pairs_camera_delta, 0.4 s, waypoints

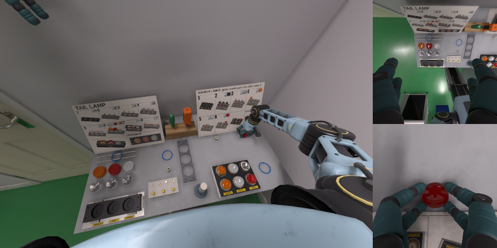R 381 64 819, 0 59 81, -98 15 -11, 28, tips 19 -21 131, 19 23 131, -19 23 131, -19 -22 131. L -360 -205 234, 0 59 81, 98 -15 11, 112, tips 19 66 131, 19 -66 131, -19 -66 131, -19 66 131. Base. Head -10 54. Camera 716, 0 -59 -81

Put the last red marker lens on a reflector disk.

R: position x=-5 y=-7 z=-41 rotation rx=-0.1 ry=+0.0 rz=+0.0 grip=-15 thumb thumb_x=+0 thumb_y=+3 thumb_z=-1 index index_x=+0 index_y=-4 index_z=-1 middle middle_x=+0 middle_y=-4 middle_z=-1 ring ring_x=+0 ring_y=+3 ring_z=-1 | L: position x=+0 y=-1 z=+1 | base forward=+0 left=+0 turn_left=+0.0
